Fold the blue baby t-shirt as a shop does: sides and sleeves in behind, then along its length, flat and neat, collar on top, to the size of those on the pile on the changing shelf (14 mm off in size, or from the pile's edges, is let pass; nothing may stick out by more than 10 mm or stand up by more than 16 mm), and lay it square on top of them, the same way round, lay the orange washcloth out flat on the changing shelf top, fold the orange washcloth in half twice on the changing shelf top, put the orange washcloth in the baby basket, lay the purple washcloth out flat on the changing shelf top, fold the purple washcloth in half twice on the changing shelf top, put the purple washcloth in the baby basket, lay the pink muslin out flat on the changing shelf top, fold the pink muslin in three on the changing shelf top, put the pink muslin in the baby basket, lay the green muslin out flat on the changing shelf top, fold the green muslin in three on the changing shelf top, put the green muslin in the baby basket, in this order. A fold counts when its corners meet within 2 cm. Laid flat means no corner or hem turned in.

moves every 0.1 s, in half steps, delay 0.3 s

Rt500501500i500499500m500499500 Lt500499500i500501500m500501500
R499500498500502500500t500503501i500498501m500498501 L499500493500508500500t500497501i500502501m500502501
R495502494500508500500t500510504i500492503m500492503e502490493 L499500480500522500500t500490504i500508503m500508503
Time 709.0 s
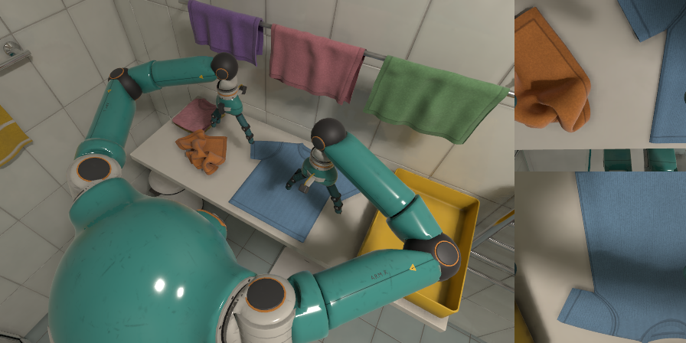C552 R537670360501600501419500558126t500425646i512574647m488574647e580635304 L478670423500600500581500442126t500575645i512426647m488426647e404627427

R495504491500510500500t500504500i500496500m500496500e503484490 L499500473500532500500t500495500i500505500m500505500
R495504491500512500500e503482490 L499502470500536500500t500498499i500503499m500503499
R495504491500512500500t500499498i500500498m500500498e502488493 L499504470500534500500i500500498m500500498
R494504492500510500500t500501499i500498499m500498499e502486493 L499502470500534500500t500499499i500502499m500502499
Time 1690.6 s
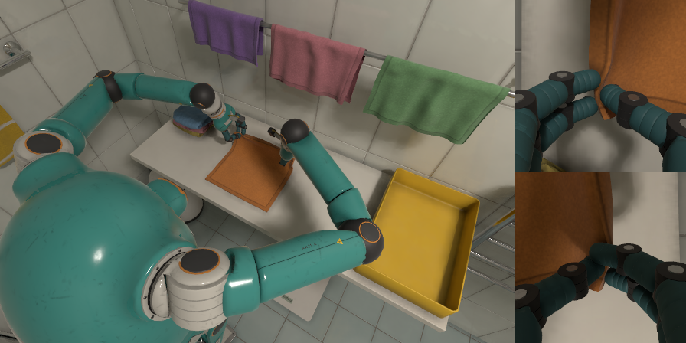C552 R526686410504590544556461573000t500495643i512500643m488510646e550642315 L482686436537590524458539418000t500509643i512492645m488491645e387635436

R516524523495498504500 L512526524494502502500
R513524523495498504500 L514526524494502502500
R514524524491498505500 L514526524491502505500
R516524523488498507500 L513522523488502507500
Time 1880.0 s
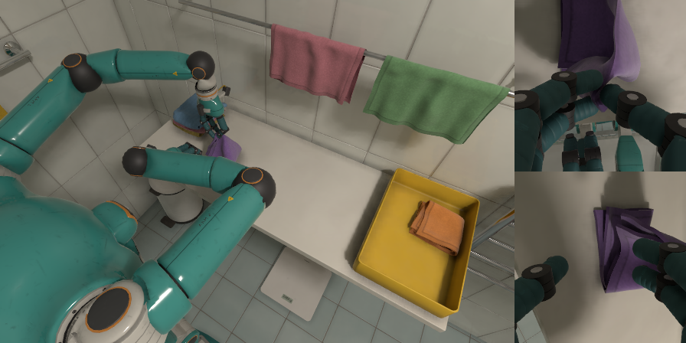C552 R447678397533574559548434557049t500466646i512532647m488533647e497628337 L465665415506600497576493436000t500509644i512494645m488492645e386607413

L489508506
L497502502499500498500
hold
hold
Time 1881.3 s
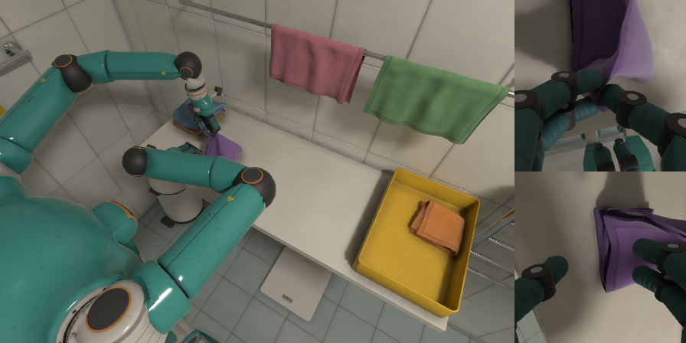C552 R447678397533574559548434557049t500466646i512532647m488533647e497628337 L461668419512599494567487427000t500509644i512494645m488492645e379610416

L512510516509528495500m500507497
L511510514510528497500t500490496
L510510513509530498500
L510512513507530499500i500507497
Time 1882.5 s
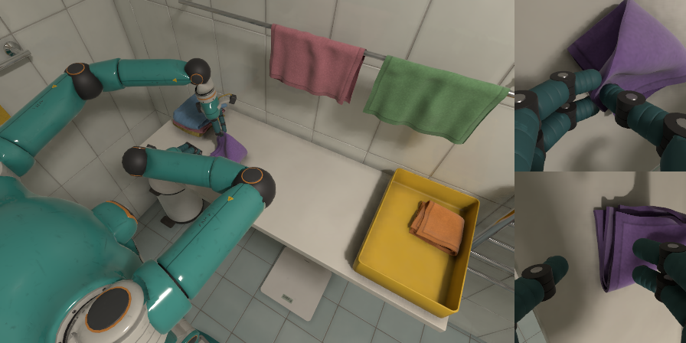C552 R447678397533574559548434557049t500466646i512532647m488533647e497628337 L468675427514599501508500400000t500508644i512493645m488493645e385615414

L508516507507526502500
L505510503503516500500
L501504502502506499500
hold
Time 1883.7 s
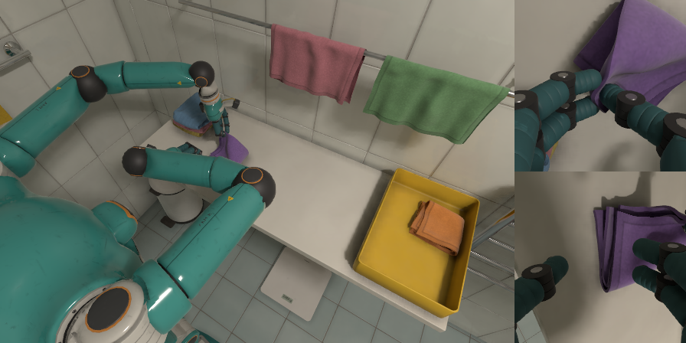C552 R447678397533574559548434557049t500466646i512532647m488533647e497628337 L469676428514599503497504400000t500508644i512493645m488493645e386616414

L494480487494472499500
L494484487493472501500i500507497
L494484487493472501500e496482498
L494484487496472501500
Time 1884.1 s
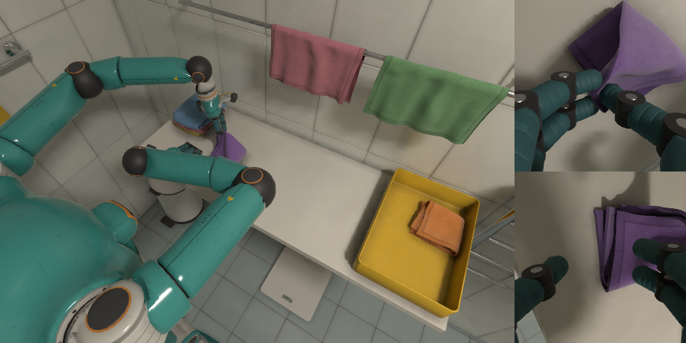C552 R447678397533574559548434557049t500466646i512532647m488533647e497628337 L467672426513599502517500401000t500508644i512493645m488492646e385613414

L496484485497472502500
L493488482494472505500
L495486481494472505500
L495486481495470504500
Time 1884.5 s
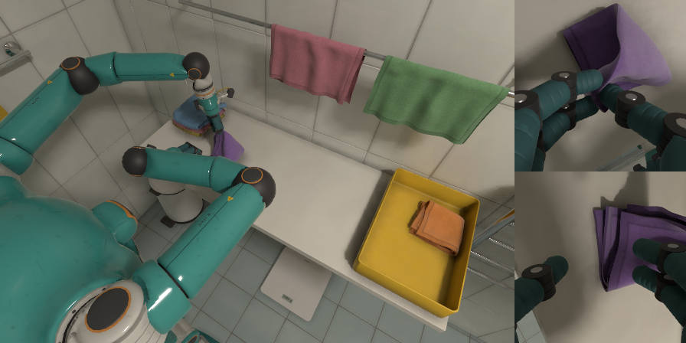C552 R447678397533574559548434557049t500466646i512532647m488533647e497628337 L466668423513599501537496407000t500508644i512494645m488492646e384610414

L495488481495470504500
L496490483495470504500
L498492484495470504500
L497494487495472504500
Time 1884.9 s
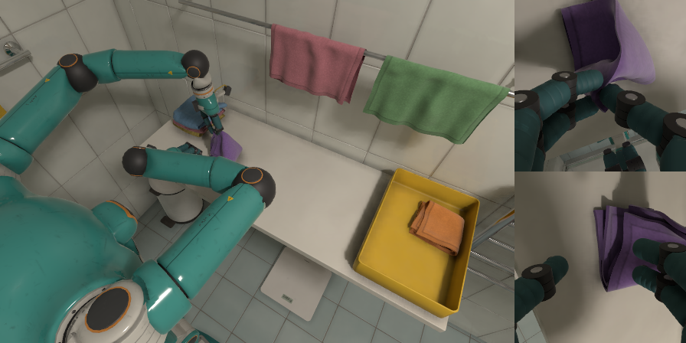C552 R447678397533574559548434557049t500466646i512532647m488533647e497628337 L465665418509600499559494419000t500508644i512494645m488492646e384607413

L497496492495474504500
L493504501494484499500
L488512507493494495500
L483520511494498492500
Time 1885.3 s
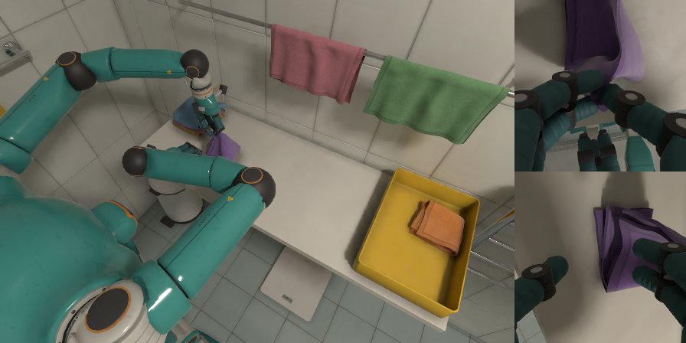C552 R447678397533574559548434557049t500466646i512532647m488533647e497628337 L464663415507600498573493432000t500508644i512494645m488492646e385606413

L485524510495502491500
L489524509499512493500
L496522508506522495500
L501524507508526497500
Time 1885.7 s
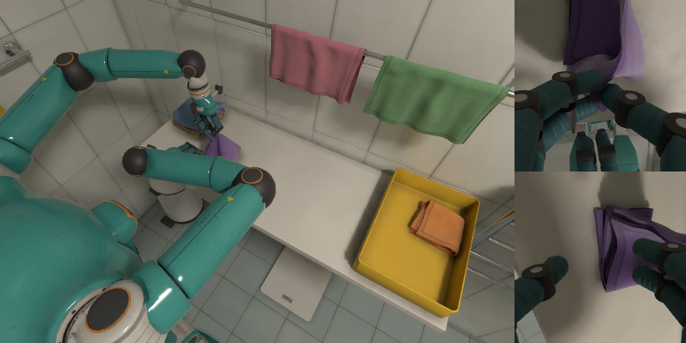C552 R447678397533574559548434557049t500466646i512532647m488533647e497628337 L462666416509599494578489439000t500508644i512494645m488492646e381608415

L503524508508524497500
L502516506505516496500
L500506503502506499500
L500498500
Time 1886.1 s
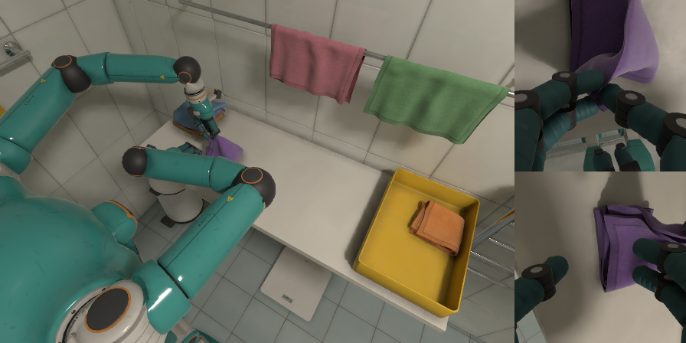C552 R447678397533574559548434557049t500466646i512532647m488533647e497628337 L461671418513599495567487427000t500508644i512494645m488493646e378611417

hold
hold
hold
L503484495500492503500t500487494i500509496m500511496
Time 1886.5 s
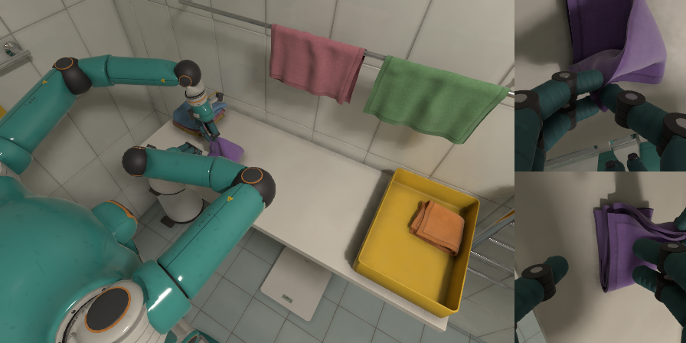C552 R447678397533574559548434557049t500466646i512532647m488533647e497628337 L461673419514599496564488424000t500508644i512494645m488493646e377612417

L508470491498486504500t500487493i500510496m500511495
L507466489497482505500t500486493
R500500500 L501472492497482505500
L497480490497482505500m500512495
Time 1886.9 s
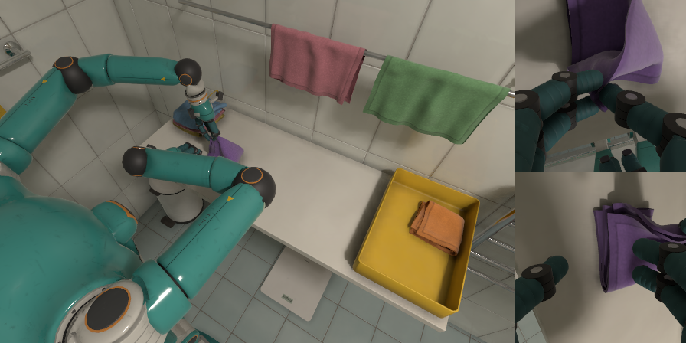C552 R447678397533574559548434557049t500466646i512532647m488533647e497628337 L461669418513599496567488427000t500508644i512494645m488493646e379610416

L494488489497480505500
L488494489497478502500
L486498488497476502500
L486506496497484500500
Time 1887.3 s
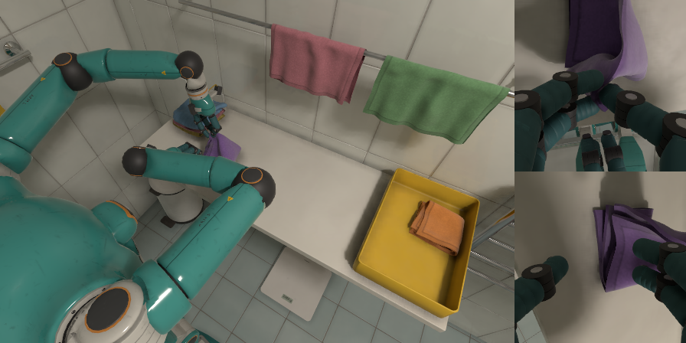C552 R447678397533574559548434557049t500466646i512532647m488533647e497628337 L461665416509599495577490438000t500508644i512494645m488493646e380607415

L493514501498494497500
L497522505498498497500
L498524504498502497500
L499522506498506497500
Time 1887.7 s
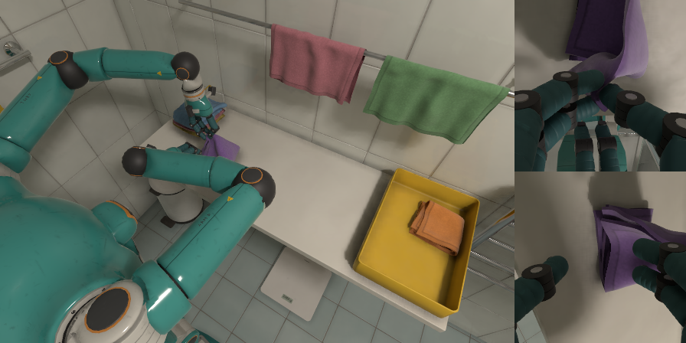C552 R447678397533574559548434557049t500466646i512532647m488533647e497628337 L459666414510599494584488447000t500508644i512495645m488493646e377607416

L501518504500510497500
L502514506502514499500
L504514505502514499500
L502508503502508499500
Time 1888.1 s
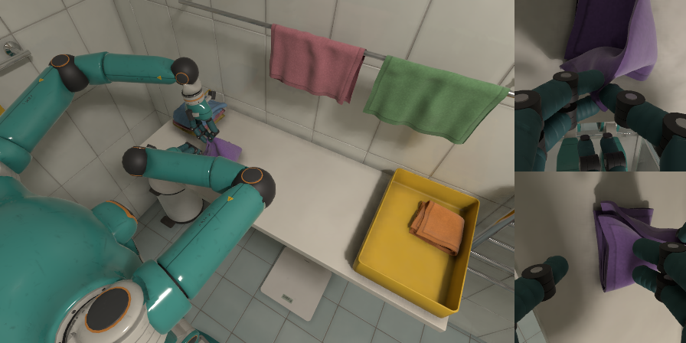C552 R447678397533574559548434557049t500466646i512532647m488533647e497628337 L458671415512599493582486444000t500508644i512495645m488493646e376610417

hold
hold
L500500500
L501500502500502500500
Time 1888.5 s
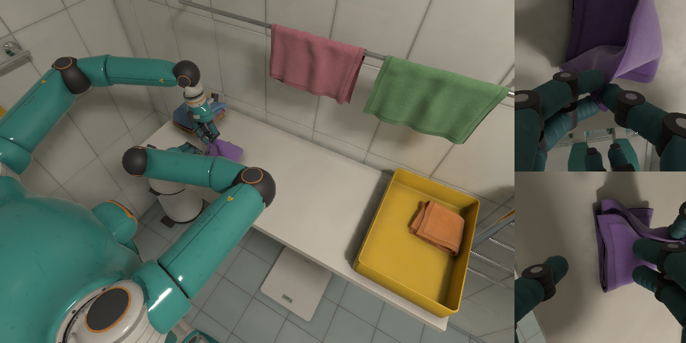C552 R447678397533574559548434557049t500466646i512532647m488533647e497628337 L459673416512599493578486439000t500508644i512495645m488493646e377612417

L502504503503512500500
L505508506504522499500
L506510508506526498500
L507510509506526498500
L506510508506526498500
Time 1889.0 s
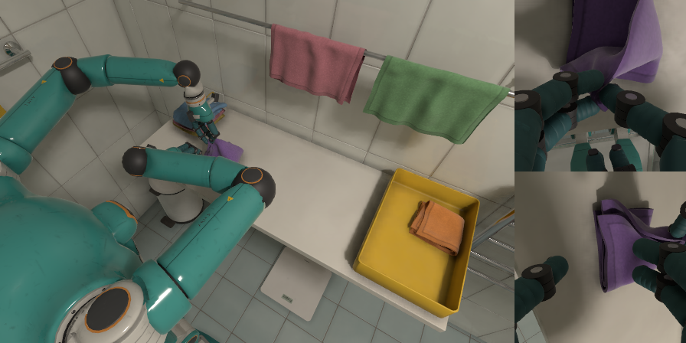C552 R447678397533574559548434557049t500466646i512532647m488533647e497628337 L459673416512599493575487436000t500508644i512495645m488493646e377612417

L506510508507528499500i500510495
L506510511509528498500
L506512511506528498500
L506512508506526498500e504500499
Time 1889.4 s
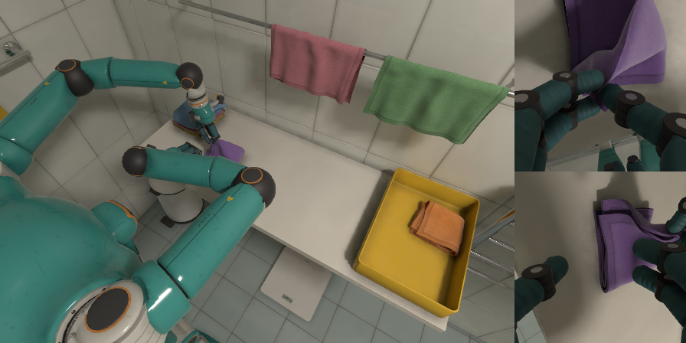C552 R447678397533574559548434557049t500466646i512532647m488533647e497628337 L461675418512599495559489420000t500508644i512494645m488494646e379614417

L506510508506528498500
L508508507507528499500
L507512509508528501500
L507512509508530501500
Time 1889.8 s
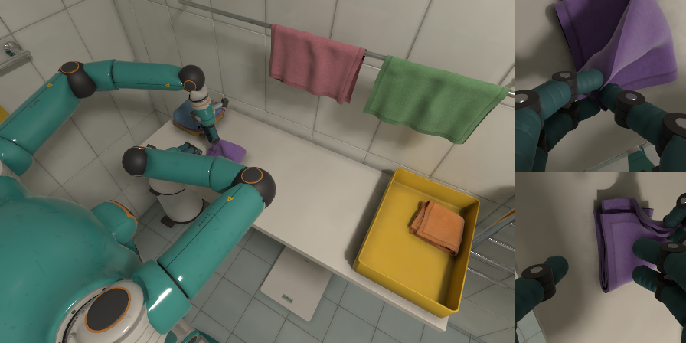C552 R447678397533574559548434557049t500466646i512532647m488533647e497628337 L462677420513599497544492410000t500508644i512494645m488494646e380615416

L507512509507530502500
L507510509507528502500
L507512509508528501500
L507512509508530501500
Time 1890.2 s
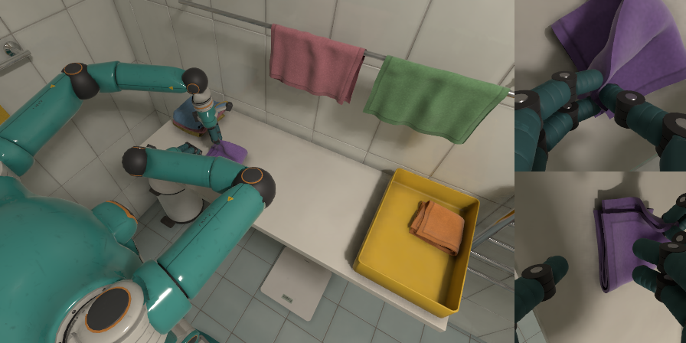C552 R447678397533574559548434557049t500466646i512532647m488533647e497628337 L464680422512599500521498402000t500508644i512494645m488494646e382616416

L509512508507530502500
L509510508507530502500
L509512508508528501500
L507512509507528502500
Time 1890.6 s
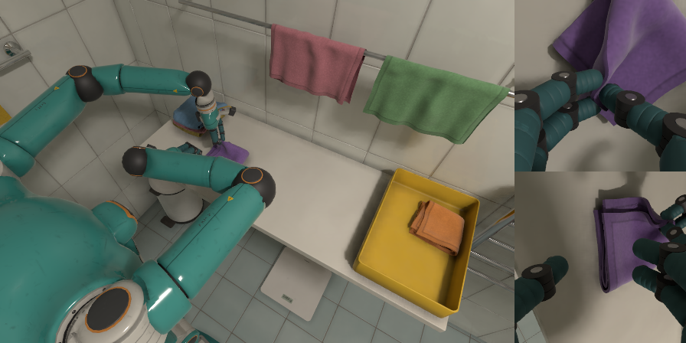C552 R447678397533574559548434557049t500466646i512532647m488533647e497628337 L465682424512599503502503400000t500508644i512493646m488494646e384617415

L507512509504528505500
L509512508505528506500
L509514508505528506500
L508514507505528506500
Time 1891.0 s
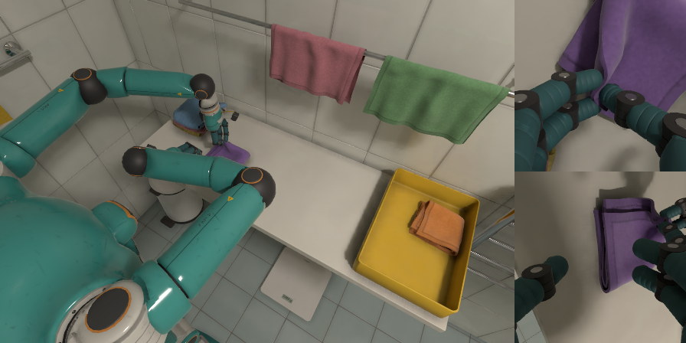C552 R447678397533574559548434557049t500466646i512532647m488533647e497628337 L467685426511599506477508403000t500508644i512493646m488494646e387619414

L506514508505526506500
L508512507505526506500
L508512507505528506500
L508512507502522503500
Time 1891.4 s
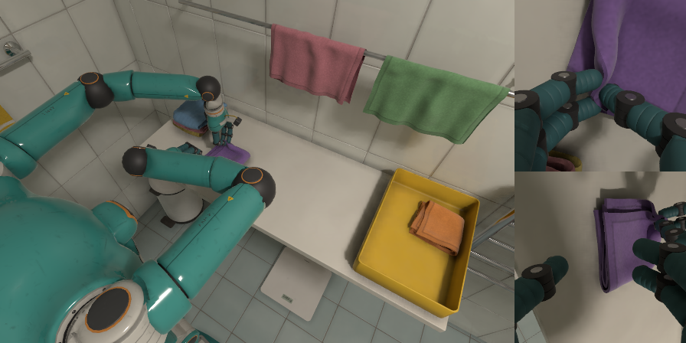C552 R447678397533574559548434557049t500466646i512532647m488533647e497628337 L469688428508599507457510410000t500508644i512493646m488494646e391621412

L505512506501516502500
L504512505501514502500
L504512505501514502500
L502510503
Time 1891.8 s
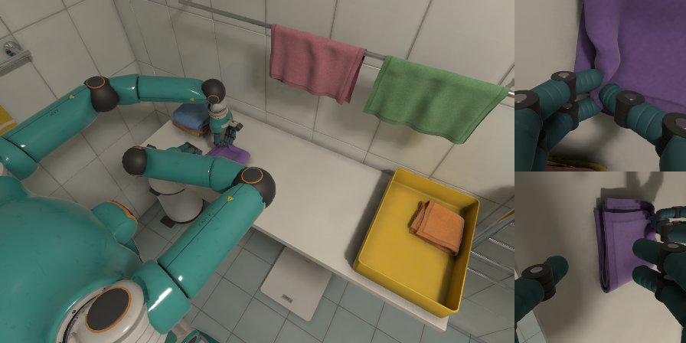C552 R447678397533574559548434557049t500466646i512532647m488533647e497628337 L471690430506599509442510419000t500508644i512493646m488494646e394623410

hold
L500500500
hold
Li500511495m500510495
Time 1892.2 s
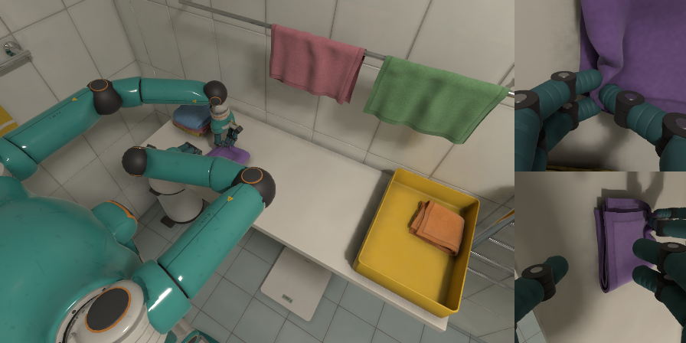C552 R447678397533574559548434557049t500466646i512532647m488533647e497628337 L471692430505599509436510424000t500508644i512493646m488494646e395624410

L495500504t500488494i500510496m500509496
L492500506
L492500506t500489495i500509496m500508496
L495500504
L498500504t500493497i500506498m500505498
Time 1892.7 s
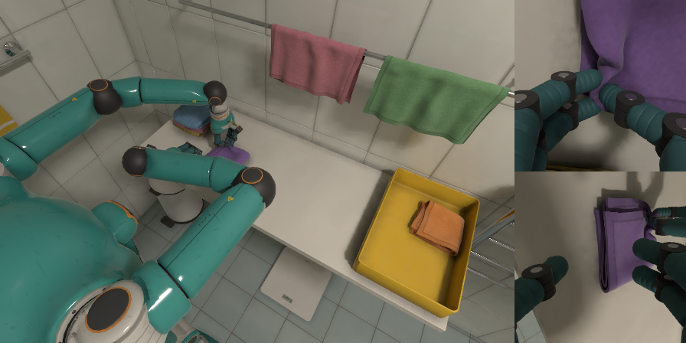C552 R447678397533574559548434557049t500466646i512532647m488533647e497628337 L470692431505599509436510424000t500508644i512493646m488494646e394624410

L501500504t500501500i500499500m500498500
L505500506t500509501i500492501m500491501
L506500508t500506501i500494500m500494500
L506500508t500513501i500488500m500488500
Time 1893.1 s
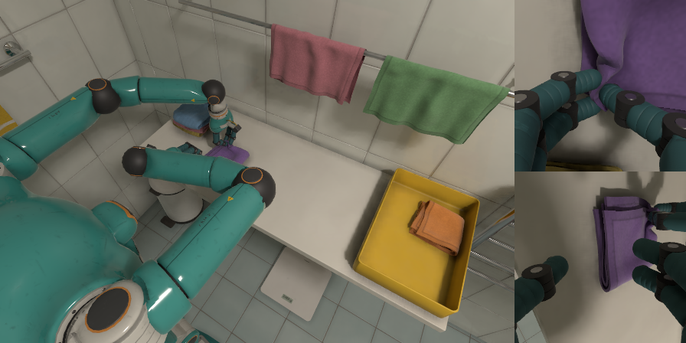C552 R447678397533574559548434557049t500466646i512532647m488533647e497628337 L470692432505599509436510424000t500508644i512493646m488493646e394624410

L506498508t500508501i500495500m500495500
L506498508t500512500i500493500m500493500
L505496509t500509500
L505496506t500508500i500495500m500495500
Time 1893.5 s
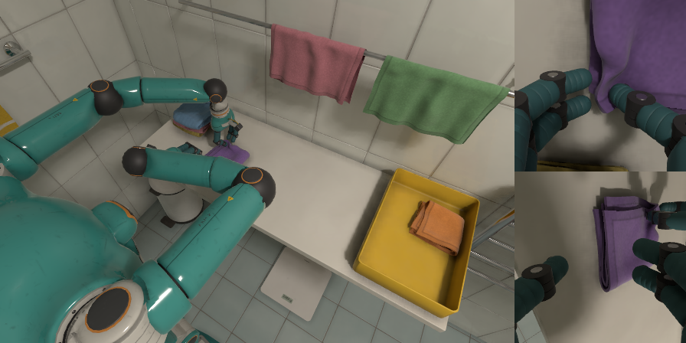C552 R447678397533574559548434557049t500466646i512532647m488533647e497628337 L471692433505599509436510424018t500518645i512484646m488484646e396624409

L505492506t500505500m500496500
L502488503500496500500t500499500
L500482503500490497500t500499500i500501500m500501500
L500476500500488497500t500494499i500504499m500504499
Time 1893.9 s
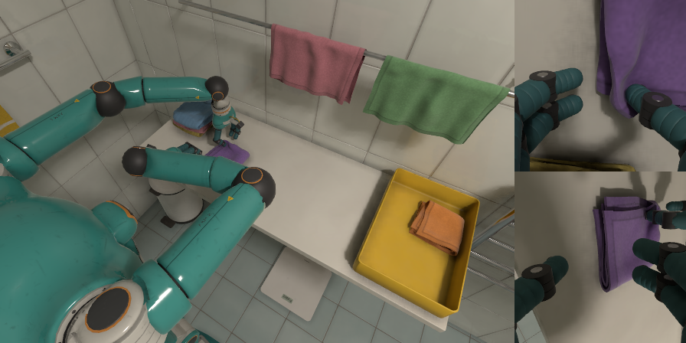C552 R447678397533574559548434557049t500466646i512532647m488533647e497628337 L472691435505599509436510424035t500530646i512478646m488478646e398624408

L500468500499488498500t500498500i500498500m500498500
L500462500499488498500
L500460500500488500500
L500474500500492500500
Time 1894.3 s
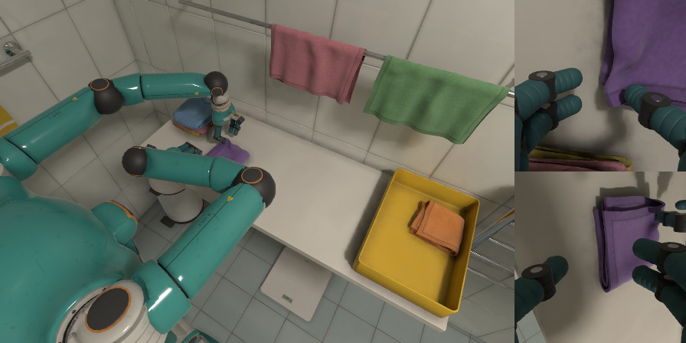C552 R447678397533574559548434557049t500466646i512532647m488533647e497628337 L472686435506599509442511419030t500526645i512479646m488479646e397621408

hold
hold
hold
L489498496498474497500i500498500m500499500
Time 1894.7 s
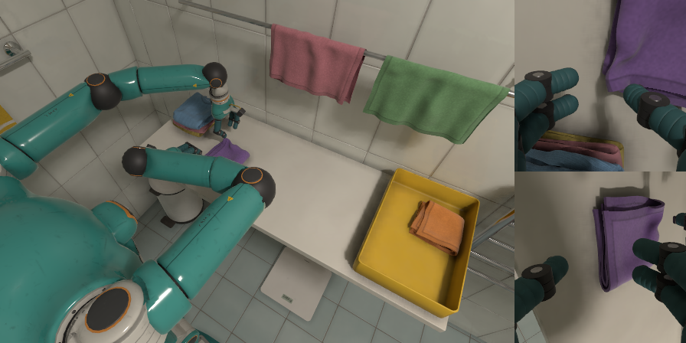C552 R447678397533574559548434557049t500466646i512532647m488533647e497628337 L472680435506599509447511416034t500527645i512476646m488475646e397618408

L475496492495448494500t500502500i500497500m500498500
L470496491494438492500
L471498490494438492500t500502500i500498500m500498500
L474500487494438492500m500498500
L477500487494438492500t500503500i500497500m500496500
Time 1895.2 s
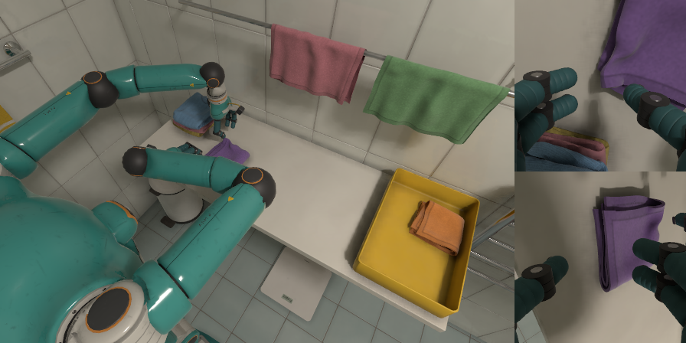C552 R447678397533574559548434557049t500466646i512532647m488533647e497628337 L469680434507599508469510405037t500527645i512474646m488474646e391617412

L477502487492438493500t500503500i500497500
L479504486491438495500t500504500i500496500m500496500
L480506485489438496500t500504500i500496500m500496500e478494507
L480506485489438496500t500504500i500496500m500496500e479494506
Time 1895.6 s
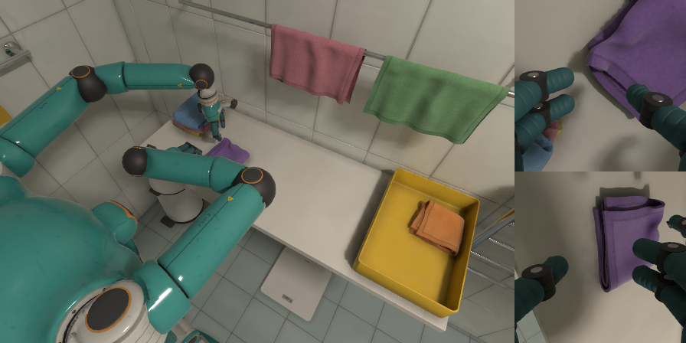C552 R447678397533574559548434557049t500466646i512532647m488533647e497628337 L464680432508599508509507401041t500529645i512472646m488472646e385616414

L482508484489438496500t500504500i500495500m500496500e479498506
L483510485489442496500t500503500
L490510490493466498500i500498500
L498502497499488498500
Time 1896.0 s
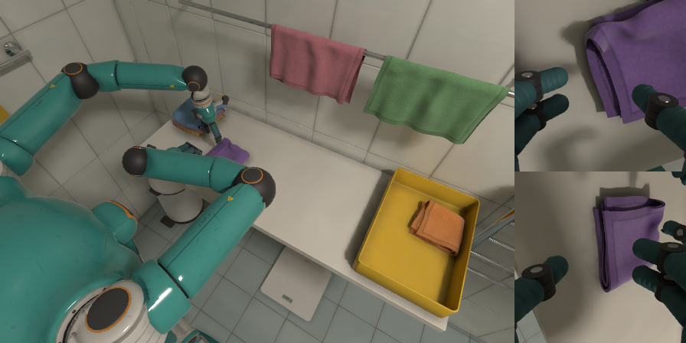C552 R447678397533574559548434557049t500466646i512532647m488533647e497628337 L459681428509599504558498419051t500535645i512467646m488467646e379615417

L500500500500498500500
hold
R500500497t500498500i500502500m500502500 L500500500500502500500
R502498483 L496500498501514502500t500496500i500503500m500503500
